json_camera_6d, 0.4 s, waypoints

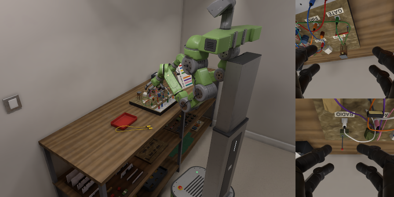R 173 -212 1988, -46 56 69, -57 40 -72, 40, tips 18 -28 147, 18 28 146, -18 28 147, -18 -28 146. L 39 -76 1645, -31 51 80, -83 27 -49, 90, tips 18 53 147, 18 -53 147, -18 -53 147, -18 53 147. Base. Camera 921, 0 -89 -47
{"right": {"position": [0.173, -0.212, 1.988], "rotation": [0.678, 0.723, -0.131, -0.570, 0.404, -0.716], "gripper": 0.040, "thumb": [0.018, -0.028, 0.147], "index": [0.018, 0.028, 0.146], "middle": [-0.018, 0.028, 0.147], "ring": [-0.018, -0.028, 0.146]}, "left": {"position": [0.039, -0.076, 1.645], "rotation": [0.460, 0.821, -0.338, -0.832, 0.265, -0.488], "gripper": 0.090, "thumb": [0.018, 0.053, 0.147], "index": [0.018, -0.053, 0.147], "middle": [-0.018, -0.053, 0.147], "ring": [-0.018, 0.053, 0.147]}, "base": [0.000, 0.000, 0.000]}

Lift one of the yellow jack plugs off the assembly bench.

{"right": {"position": [0.195, -0.169, 1.852], "rotation": [0.670, 0.723, -0.167, -0.591, 0.385, -0.709], "gripper": 0.040, "thumb": [0.018, -0.028, 0.146], "index": [0.018, 0.027, 0.146], "middle": [-0.018, 0.028, 0.147], "ring": [-0.018, -0.027, 0.146]}, "left": {"position": [0.039, -0.075, 1.645], "rotation": [0.460, 0.821, -0.338, -0.832, 0.265, -0.488], "gripper": 0.091, "thumb": [0.018, 0.053, 0.147], "index": [0.018, -0.054, 0.147], "middle": [-0.018, -0.053, 0.147], "ring": [-0.018, 0.053, 0.147]}, "base": [0.000, 0.000, 0.000]}
